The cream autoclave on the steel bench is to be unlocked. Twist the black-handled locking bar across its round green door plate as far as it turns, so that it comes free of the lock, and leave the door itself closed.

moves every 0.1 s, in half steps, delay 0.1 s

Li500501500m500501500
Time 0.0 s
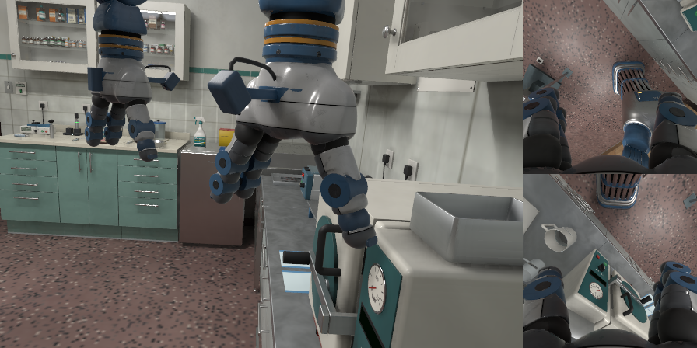C512 R512524327500600500427500569114t500428616i515570617m485570617e491475253 L454522384500600500573500432115t500572616i515429617m485429617e398476330

L504504502500502497500t500495500i500506500m500506500
L509512505504504492500t500488500i500512500m500512500
L516524510507506487500t500488500i500512500m500512500
R499498498 L523532515511508481500t500489499i500511499m500511499
L531542519514510476500t500490499i500511499m500511499
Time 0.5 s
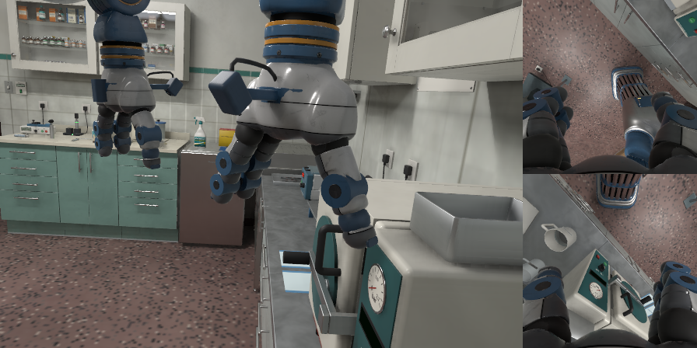C512 R512524327500600500427500568114t500428616i515570617m485570617e491475253 L457527386509599504570497428096t500560616i515442618m485442618e397476330

L536548522516512472500t500489500i500511500m500511500
L539552525517512471500t500488500i500512500m500512500
L539552525517512471500t500488500i500512500m500512500
L540552524517514471500t500488500i500512500m500512500
L540552524518514468500t500488500i500512500m500512500
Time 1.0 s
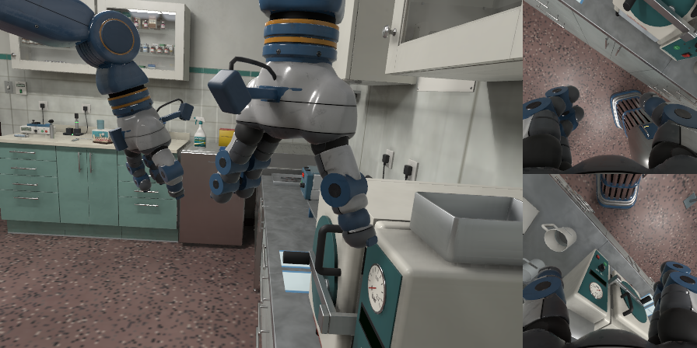C512 R512524327500600500427500568114t500428616i515570617m485570617e491475253 L468542393537592516559491420065t500545616i515457617m485457617e394476330

L541550526518514468500t500497500i500503500m500503500
L541550526517514471500t500489497i500509498m500509498
L543552525517514471500t500496500i500503500m500503500
L543552525516512469500t500492498i500506499m500506499
L543552525516512469500t500487496i500511497m500511497
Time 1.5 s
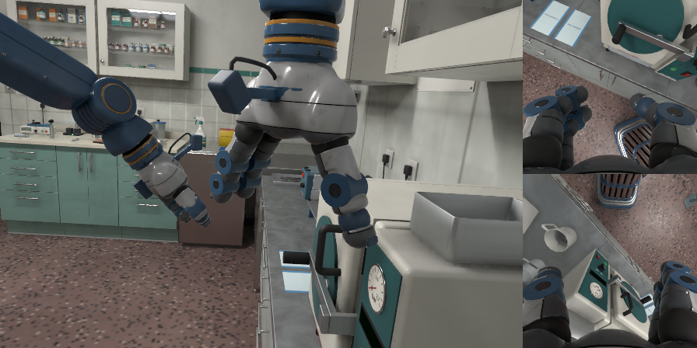C512 R512524327500600500427500568114t500428616i515570617m485570617e491475253 L480556400563574523545489411046t500535615i515466617m485466617e395482340

L543552525519514469500t500498500i500502500m500502500
L544550523519514469500t500504502i500498501m500498501
L546548525516514469500
L549544525516514469500
L550540524518512468500
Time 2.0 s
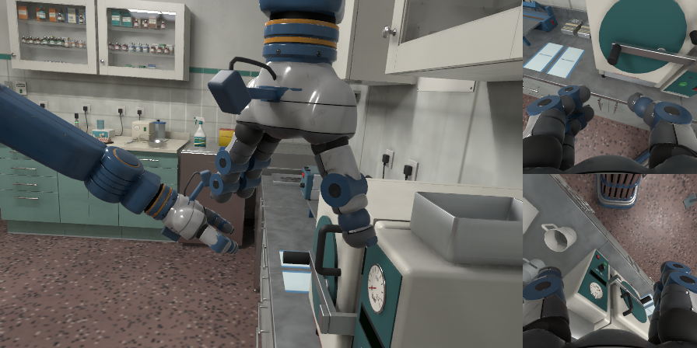C512 R512524327500600500427500568114t500428616i515570617m485570617e491475253 L493570406584550523530494405045t500535616i515467617m485467617e385509364

L549534519516512469500t500501500
L548528518514510473500
L540520511512508477500
L528510506507506484500
L515504503505504491500
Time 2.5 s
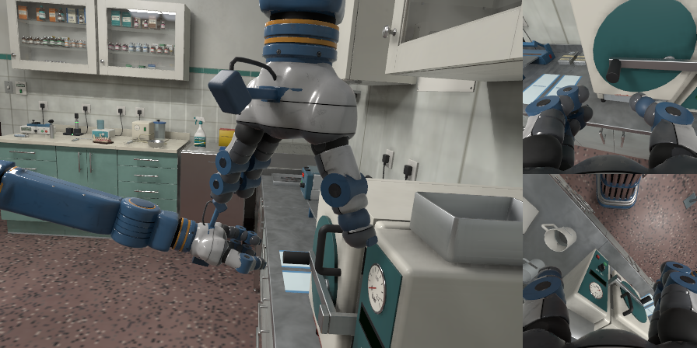C512 R512524327500600500427500568114t500428616i515570617m485570617e491475253 L505577410594528520521500402047t500536616i515466617m485466617e383542375

L507500499
hold
hold
L502500499t500499500i500501500m500501500
L518500501t500495500i500505500m500505500
L537500501
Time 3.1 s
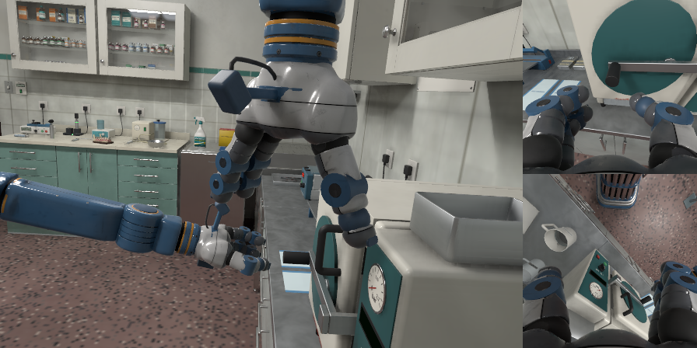C512 R512524327500600500427500568114t500428616i515570617m485570617e491475253 L506578410595526519520501402046t500535616i515467617m485467617e385544375

L550502501t500495500i500505500m500505500
L555502502t500494500i500505500m500505500
L548500502t500495500i500505500m500505500
L537498501t500494500i500505500m500505500
L526498500t500494500i500505500m500505500
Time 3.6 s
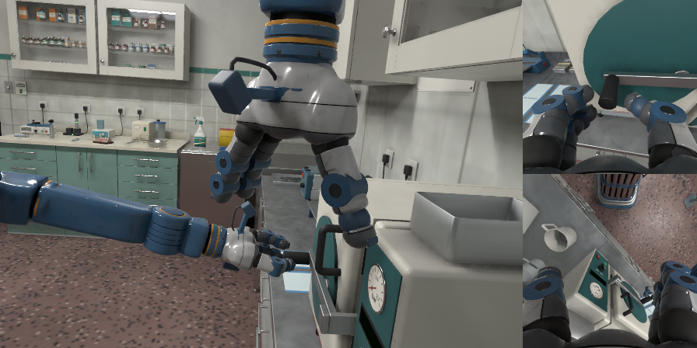C512 R512524327500600500427500568114t500428616i515570617m485570617e491475253 L519578411595526519520500402032t500528616i515473617m485473617e398545376

L518498501t500494500i500505500m500505500
Lt500494500i500505500m500505500
L502500499t500494500i500505500m500505500
Lt500494500i500506500m500506500
Lt500494500i500506500m500506500
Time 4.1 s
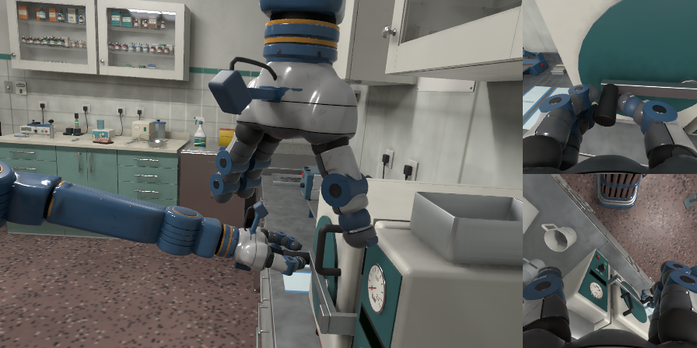C512 R512524327500600500427500568114t500428616i515570617m485570617e491475253 L523578411595526519520500402018t500520616i515479618m485479618e400545376

Lt500500499i500506499m500501499
Li500507500
Lt500495498i500502499m501505498
Lt500491496i499503497m501507497
Li499502497
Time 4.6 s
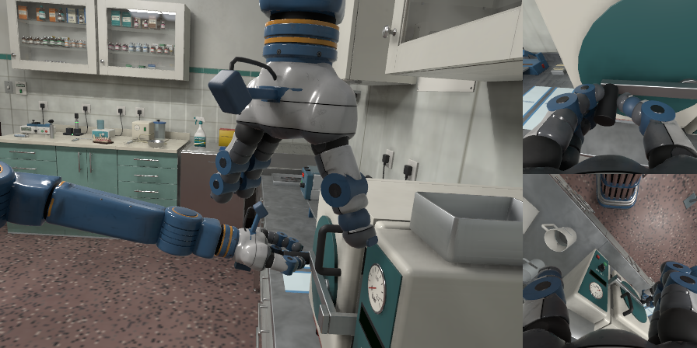C512 R512524327500600500427500568114t500428616i515570617m485570617e491475253 L523578411595526519520500402014t500519616i516484618m484481618e400545376

hold
L498496501503498500500
L498490501507498499500i498503499
L498482501516500500500m503507498
L499476498524500501500t500492496i498504498m503507497
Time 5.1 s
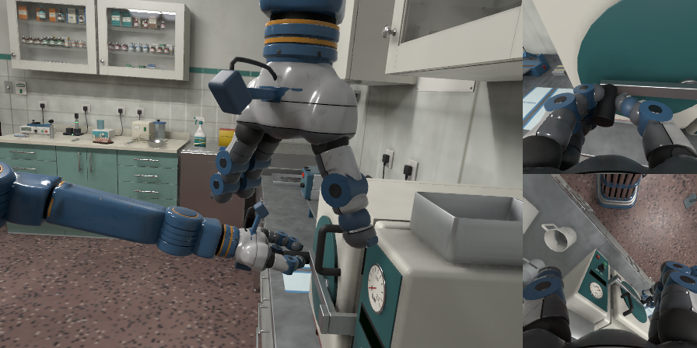C512 R512524327500600500427500568114t500428616i515570617m485570617e491475253 L523577411595525521520505402012t500517616i516484617m483481618e400545376

L499472496531500501500t500491496m503508497
L498468494536500500500m503508496
L498466491537500501500i497504498
L498466488537500501500t500491495m504508496
L499466486538500500500
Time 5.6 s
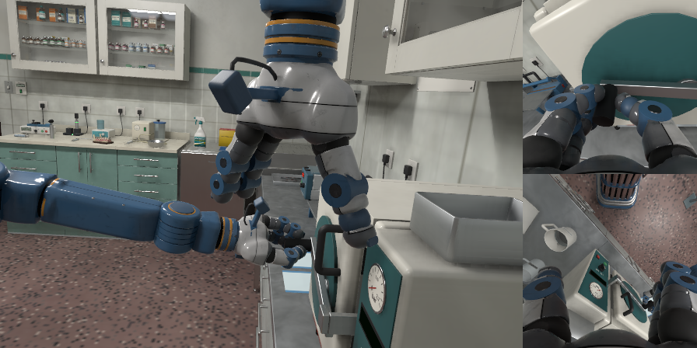C512 R512524327500600500427500568114t500428616i515570617m485570617e491475253 L523569409594519527519535408011t500517616i516485616m483482618e398544376

L500468484538498500500
L501470482537498501500e496486498
L499470480537500501500e499486498
L500472477538500500500e497496500
L501474476537500498500i496502499m505508496e500498500
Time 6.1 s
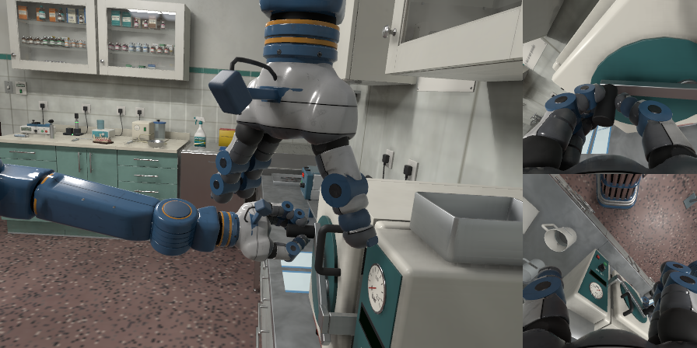C512 R512524327500600500427500568114t500428616i515570617m485570617e491476253 L523562404594509532519566427011t500517616i516485616m483482618e397542376

L500474474536500500500
L500476472537500501500
L500478472537500501500
L501482473536500500500
L501484476530500499500
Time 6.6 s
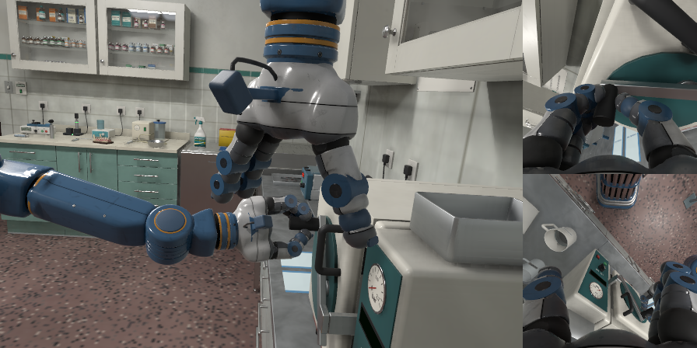C512 R512524327500600500427500568114t500428616i515570617m485570617e491476253 L524556397594498533518587455011t500517616i516485616m484482618e397539376

L499486480523500500500
L500490484517500499500
L500492487513500500500
L500492487507500499500
Li496502499m507508496
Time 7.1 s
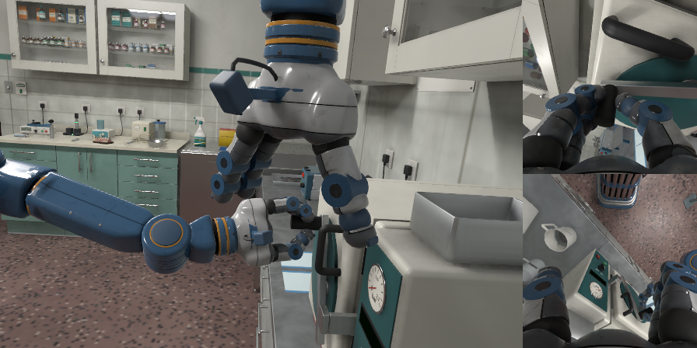C512 R512524328500600500427500568114t500428616i515570617m485570617e491475253 L524555393594492533518594471011t500518616i515485616m482482618e398538376

L500492490502502499500
hold
hold
L500494490t500495498i499501500m502504498
Lt500499500i500501500m500501500
Lt500501500i500499500m500499500
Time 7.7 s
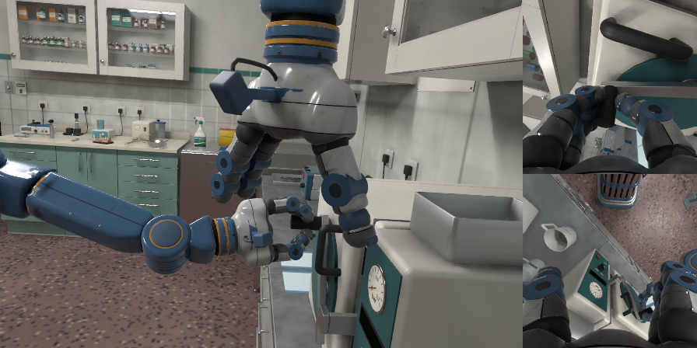C512 R512524328500600500427500568114t500428616i515570617m485570617e491475253 L524555393594492532518594472012t500518616i514485617m481482618e398539376

Lt500502500i500498500m502498500
Lt500502499i500496500m502498500
Lt500502499i500496500m502497499
Lt500508499i501490501m503492499
Lt500515499i501485501m503485499
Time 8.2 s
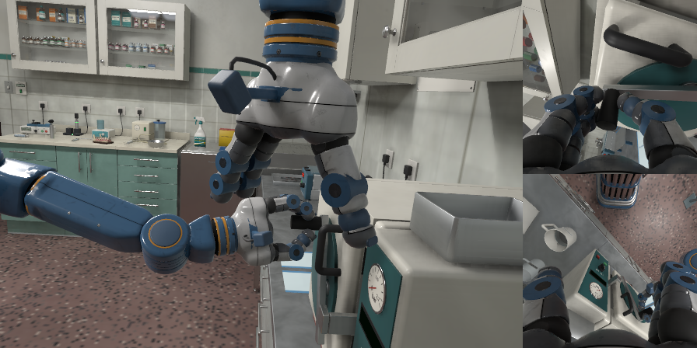C512 R512524327500600500427500568114t500428616i515570617m485570617e491475253 L524554392594491532518594472018t500521616i514482616m480479618e398538376

Lt500512500m504486499
Lm503492500
Lt500503500m502498500
hold
L490500500
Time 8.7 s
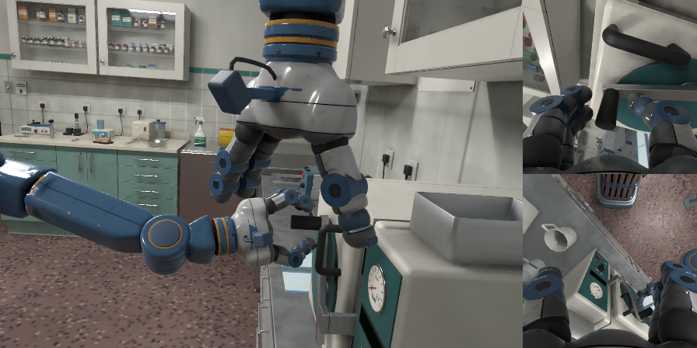C512 R512524327500600500427500568114t500428616i515570617m485570617e491475253 L524554392594491532518594472043t500534616i515469617m485467617e398539376

L472500500
L448498499
L423498497
L409498496
L407498496e405500481
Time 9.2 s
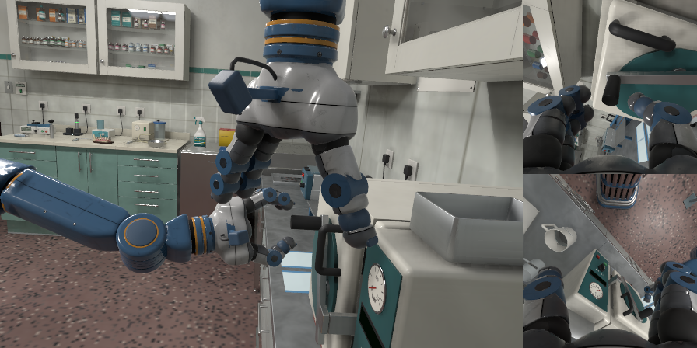C512 R512524327500600500427500568114t500428616i515570617m485570617e491476253 L510554392594491532518594472043t500534616i515468618m485468617e382537374

L418500497e420508480
L442500498e441508484
L468500498
L489500499
hold
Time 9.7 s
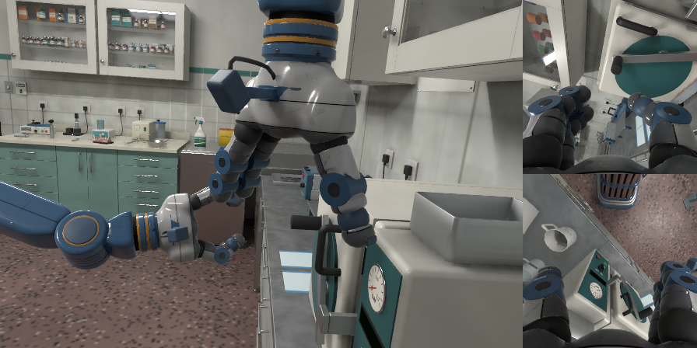C512 R512524327500600500427500568114t500428616i515570617m485570617e491475253 L494554391594491532518594472043t500534616i515468618m485468617e368537370

hold
hold
hold
hold
hold
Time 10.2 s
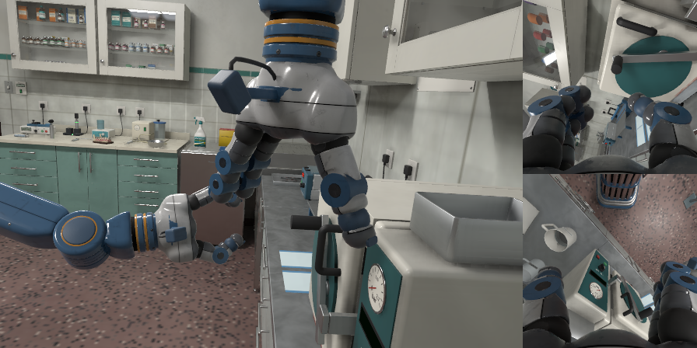C512 R512524327500600500427500568114t500428616i515570617m485570617e491475253 L494554391594491532518594472043t500534616i515468618m485468617e368538370

hold
hold
hold
hold
hold
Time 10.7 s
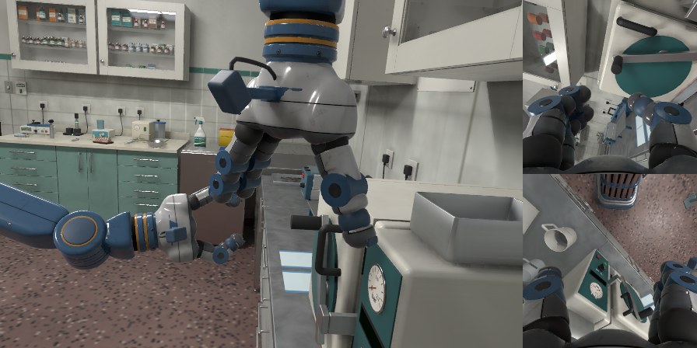C512 R512524327500600500427500568114t500428616i515570617m485570617e491475253 L494554391594491532518594472043t500534616i515468618m485468617e368538370

done
